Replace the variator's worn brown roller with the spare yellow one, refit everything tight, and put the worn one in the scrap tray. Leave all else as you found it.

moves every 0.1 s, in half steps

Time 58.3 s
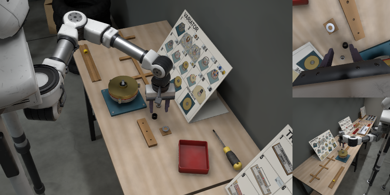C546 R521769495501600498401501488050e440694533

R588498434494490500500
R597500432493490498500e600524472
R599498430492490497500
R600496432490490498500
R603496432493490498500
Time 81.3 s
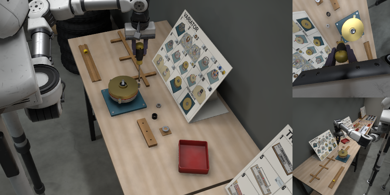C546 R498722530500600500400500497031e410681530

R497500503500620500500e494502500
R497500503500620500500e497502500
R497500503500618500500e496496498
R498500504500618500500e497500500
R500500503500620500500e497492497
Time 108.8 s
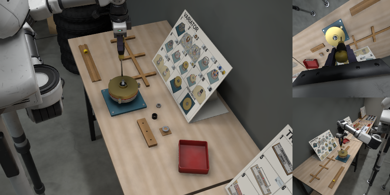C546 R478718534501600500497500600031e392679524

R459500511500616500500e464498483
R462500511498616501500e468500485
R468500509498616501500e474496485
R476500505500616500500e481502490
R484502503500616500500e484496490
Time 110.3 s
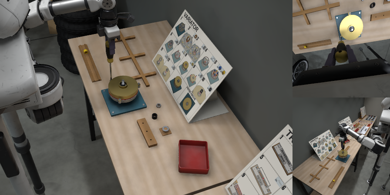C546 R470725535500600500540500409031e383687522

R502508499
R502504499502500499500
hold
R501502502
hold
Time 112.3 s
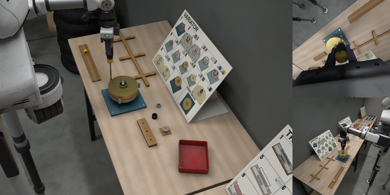C546 R468725536499600500487500599031e380674516

R500504497500380497500e494506500
R502504499500380497500e495500497
R503504497502382499500e497510503
R503504497502380499500e499500498
R503506497502380499500e498506501
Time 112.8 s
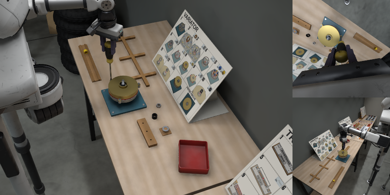C546 R468725535500600499406500533031e380673516

R504504499502380499500e498504501
R504504499502382499500e503506503
R504504502502382499500e502498499
R504504502502380499500e501502502
R504504502500380500500
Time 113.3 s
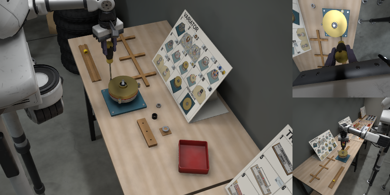C546 R469725534500600500427500432031e381673516

R504504502500380500500e503496500
R501502502500388500500e502496499
R501492502500430500500
R501482502500482500500e503504503
R502482499501544502500e503530516
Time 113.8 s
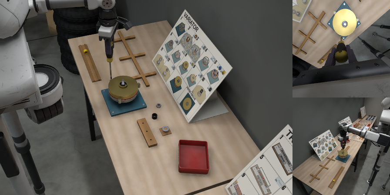C546 R470723534500600500477500403031e381672516

R497494497500592500500
R496500498500614500500
R496500498500618500500
R496498498500620500500e500516506
R497500500500620500500
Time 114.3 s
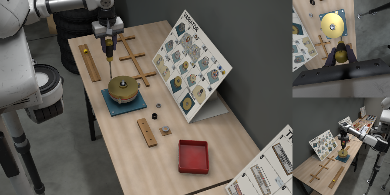C546 R468723534500600500404500471031e381681520

R496500501500618500500e497496497
R496500501500618500500e497498497
R497498503500618500500e496492495
R498498504500618500500e499498498
R498498504500618500500e497494497
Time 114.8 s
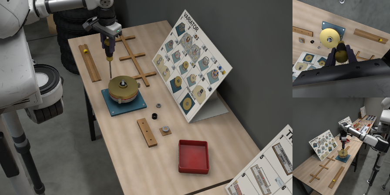C546 R467723535500600500430500571031e381681519

R500500503500620500500e500500500
R501498504500620500500e500496500
R503498503500618500500e501502502
R503500503500618500500e503498500
R504500502500620500500e505510506
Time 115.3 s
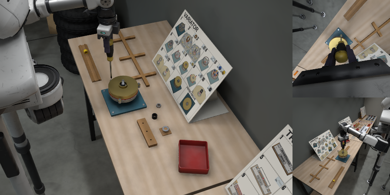C546 R468722536500600500531500595031e381681519

R504500502500620500500e503500503
R503502503500618500500e503504503
R501502502500618500500e502494499
R504502499500620500500e503506503
R504502499500620500500e503496500
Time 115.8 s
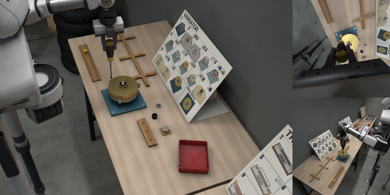C546 R469723536500600500599500516031e382682520

R504506499498610501500e505502503
R501510502500570500500
R501516502
R498512501500504500500
hold
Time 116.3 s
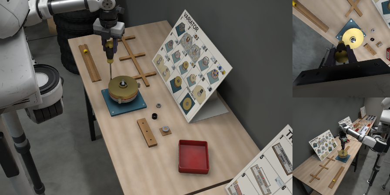C546 R470725536499600500597501475031e382683521

R500502500
hold
R500502500500492500500
R500502500500452500500
R498502501500408500500
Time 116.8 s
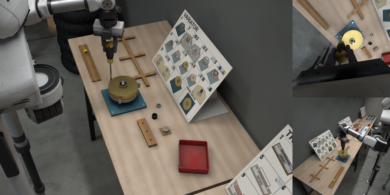C546 R469725536499600500600501497031e382682520

R498502501500384500500
R497504500500380500500e493454480
R496504498502382499500e493468482
R497504497502382499500e492488491
R499504498499382498500e495500497
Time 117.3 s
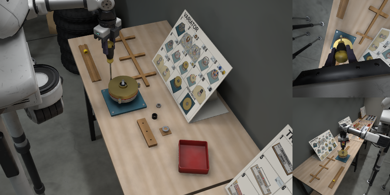C546 R468725536499600500549500587031e381674516

R499504498499380498500e495500497
R499504496500380497500e496512501
R500504497502382499500e496504498
R502504499500382500500e496506501
R502504499500380497500e497498497
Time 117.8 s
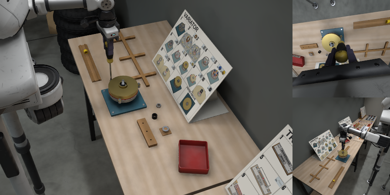C546 R468725535499600499445500583031e380674516

R503504497502382499500e497502500
R503504497502382499500e499498498
R503504497502382499500e500508503
R503504497502380499500e499498498
R504504499502380499500e498504501
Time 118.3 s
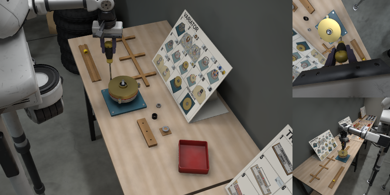C546 R468725534500600500401500490031e380673516

R504504499500380500500e503504503
R504506502500382500500e504508505
R504506502500382500500e503492497
R504506502500382500500e503498500
R504502502500388500500e502492499
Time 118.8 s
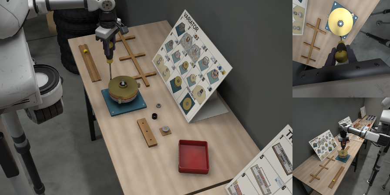C546 R469725534500600500453500412031e381672516

R504492502500428500500
R503482500500482500500e503504503
R500482500500546500500e499532514
R497492500500592500500e500548521
R496498498500614500500
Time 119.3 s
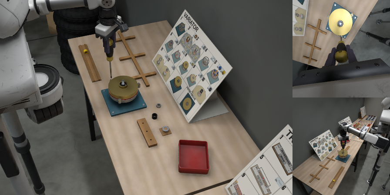C546 R469722534500600500451500413031e381676518

R496500498500618500500
R496500498500618500500e498516504
R496498501500620500500e499500498
R494498502500620500500e495492494
R496500501500618500500e495500497
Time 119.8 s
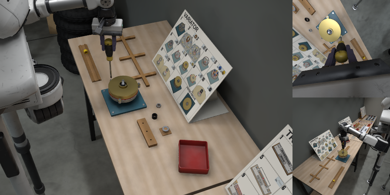C546 R468722535500600500401500514031e381681520

R496500501502618499500e495500497
R497500503500620500500e497502500
R500500503500618500500e500498500
R503500503500618500500e503504503
R503498503500620500500e503498500
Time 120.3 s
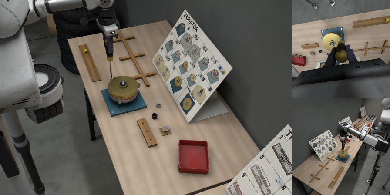C546 R468722535500600500467500594031e381681520

R501498504500620500500e501502502
R501498504500618500500e503496500
R503500503500618500500e501500502
R503502500500620500500e503496500
R503502500500620500500
